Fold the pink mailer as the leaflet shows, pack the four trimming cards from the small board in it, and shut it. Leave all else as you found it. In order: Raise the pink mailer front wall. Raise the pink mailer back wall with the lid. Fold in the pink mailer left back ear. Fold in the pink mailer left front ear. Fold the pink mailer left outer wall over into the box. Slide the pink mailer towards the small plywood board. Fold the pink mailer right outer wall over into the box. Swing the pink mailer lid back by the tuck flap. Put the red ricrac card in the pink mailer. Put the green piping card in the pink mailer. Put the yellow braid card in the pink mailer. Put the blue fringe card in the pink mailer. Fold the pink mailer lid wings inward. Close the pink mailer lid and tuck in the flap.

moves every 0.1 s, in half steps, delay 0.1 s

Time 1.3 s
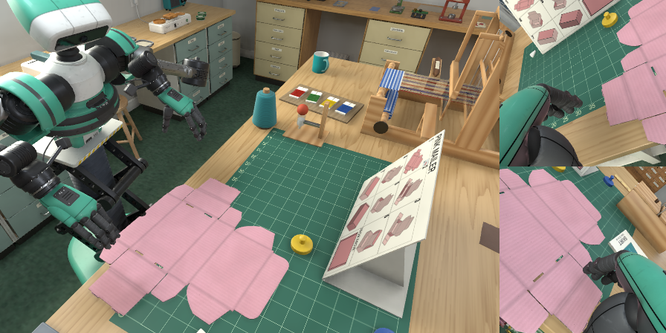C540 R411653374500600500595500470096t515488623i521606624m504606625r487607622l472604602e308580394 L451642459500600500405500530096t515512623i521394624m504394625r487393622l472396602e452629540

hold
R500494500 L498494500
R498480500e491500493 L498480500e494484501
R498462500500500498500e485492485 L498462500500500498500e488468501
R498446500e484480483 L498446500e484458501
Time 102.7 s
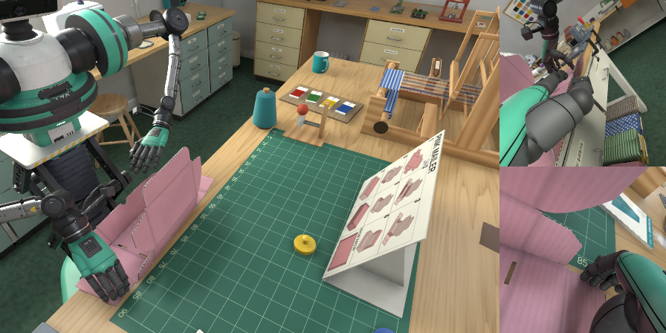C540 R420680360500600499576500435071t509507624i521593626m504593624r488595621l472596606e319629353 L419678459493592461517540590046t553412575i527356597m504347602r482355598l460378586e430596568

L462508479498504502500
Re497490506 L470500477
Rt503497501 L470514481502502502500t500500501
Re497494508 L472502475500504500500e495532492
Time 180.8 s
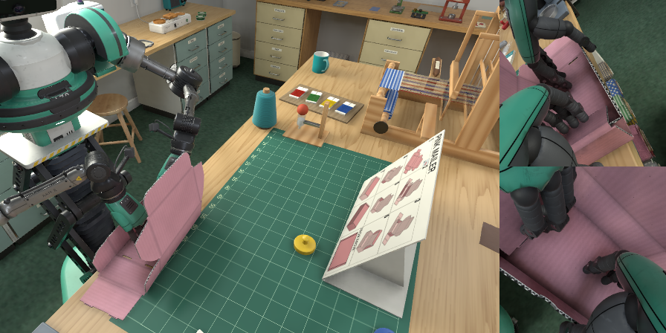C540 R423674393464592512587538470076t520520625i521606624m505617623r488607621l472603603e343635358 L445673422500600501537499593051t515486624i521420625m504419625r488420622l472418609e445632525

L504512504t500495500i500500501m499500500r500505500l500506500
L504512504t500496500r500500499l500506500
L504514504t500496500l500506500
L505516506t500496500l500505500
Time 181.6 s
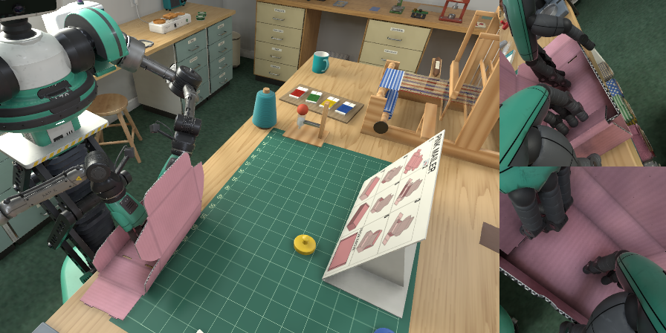C540 R423674393464592512587538470076t520520625i521606624m505617623r488607621l472603603e343635358 L446674422500600500537500593043t516476625i521419626m504417625r488422621l472433609e445633525

Lt500496500l501500500
Lt500496500i500501500
Lt500498500
Lt501494498i500505500m500502500r500501500l500488500
hold
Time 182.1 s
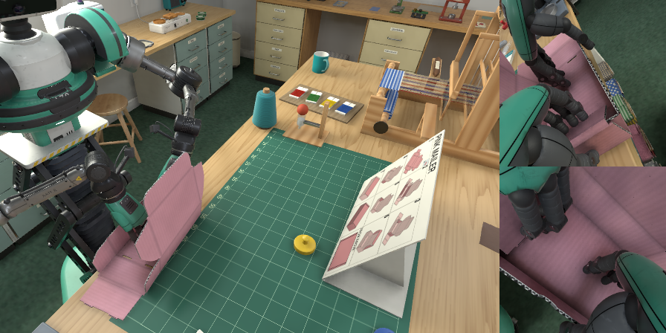C540 R423674393464592512587538470076t520520625i521606624m505617623r488607621l472603603e343635358 L446674422501600500537500593039t515471625i521418625m504417625r488421622l473433609e445633525

Lm500503500
Lt500496499r500502500
hold
hold
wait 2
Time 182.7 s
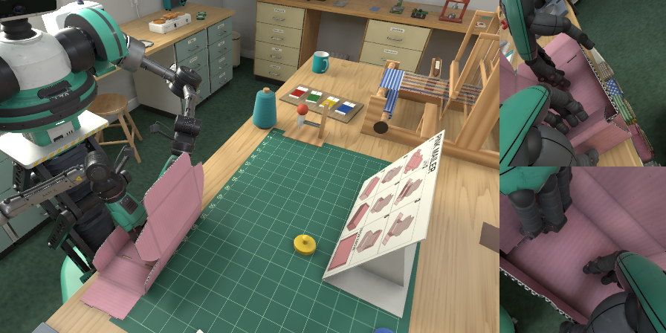C540 R423674393464592512587539470076t520520625i521606624m505617623r488607621l472603603e343635358 L446675422500600500537500593037t515471624i521419625m504418625r488421622l472422609e445633525

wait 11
L505512506
L505514510
L505516512
L505518512
L507518513
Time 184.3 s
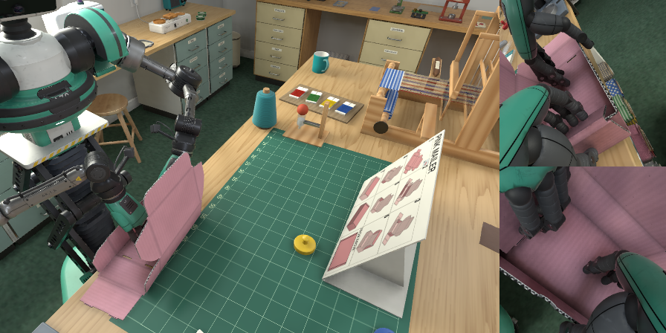C540 R423674393464592513587538471076t520520625i521606624m505617623r488607621l472603603e343635358 L446675422500600499537500593037t515469624i521418625m504417625r488420622l472422609e445633526

L507520513
L507520513r500502499
Lt500499500
Lt500498499i500506500m500504500r500501500
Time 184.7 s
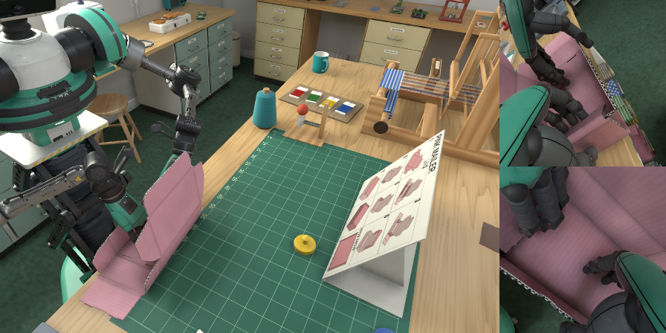C540 R423674393464592513588538471076t520520625i521606624m505617623r488607621l472603603e343635358 L446675423500600499538501593037t515468623i521417625m504415625r488419621l472422609e445632527

hold
Lr500501500
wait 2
L505514508
L502510504
L502506500
L500502498
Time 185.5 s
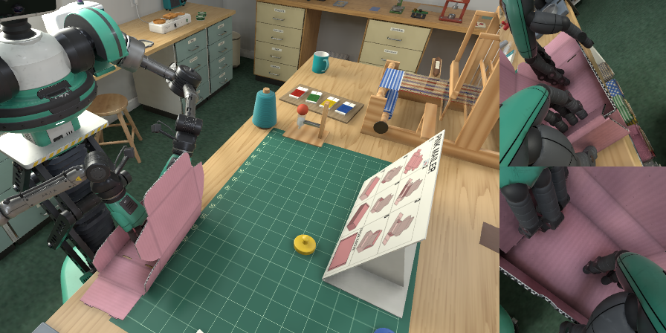C540 R423674393464592513587538471076t520520625i521606624m505617623r488607621l472603603e343635358 L446675423500600499537501593037t515467623i521416625m504415625r488418621l472422609e445632527

R493514495505490512500 L500498496
R491514491505480514500 L500494496t501497500m500503500
R491514489503476514500 L500496496
R491514489503474514500t500501499 Li500504500
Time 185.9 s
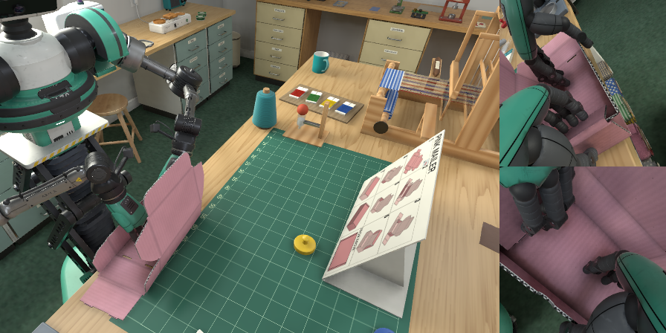C540 R423674392462592510589540476076t520520625i521606624m504616623r488607621l472603603e343634358 L446674422500600501537499593037t515469623i521418625m504417625r488419621l472422609e445632525

R491514487503474516500 Lt501494499r500501500
R491514487503474516500t499499499 Lt501492498i500504500
R491514487503474516500t499499500 Lt501491497i500505499
R493514485503474514500t498499501 Lt501491497i499506499m500502499r500501500
